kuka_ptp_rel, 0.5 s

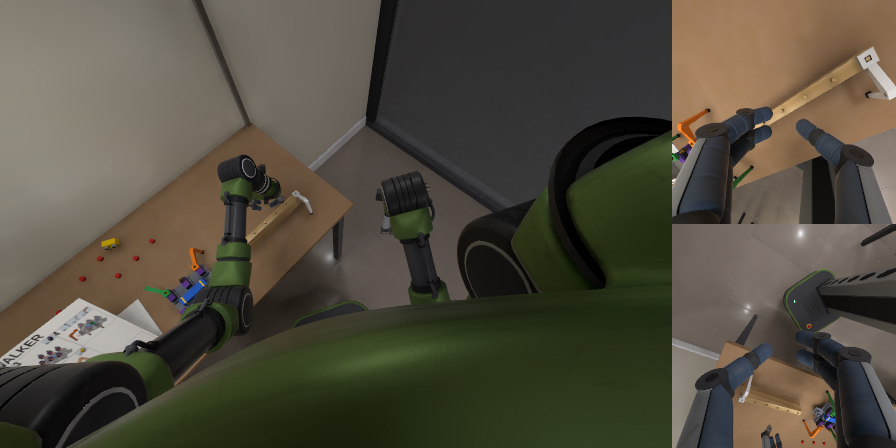R joints 0 -23 144 -16 -91 -158, 316 -247 319, -13 2 -99, -88 45 12, 25, tips 0 -22 146, 12 21 147, -12 21 147. L joints -15 14 82 26 -90 94, 553 79 178, 13 22 -97, -18 -95 -24, 25, tips 0 22 145, 12 -21 147, -12 -20 146. Torso joints 845. Base. Camera 87 -19 1006, 36 -12 -93, -32 -95 0

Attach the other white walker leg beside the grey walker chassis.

R: PTP_REL {A1 -0.09, A2 -0.08, A3 0.08, A4 -0.06, A5 0.00, A6 0.07}
R: GRIP(25.4)
L: PTP_REL {A1 -7.18, A2 8.56, A3 -18.89, A4 -0.75, A5 26.78, A6 30.14}
L: GRIP(25.1)
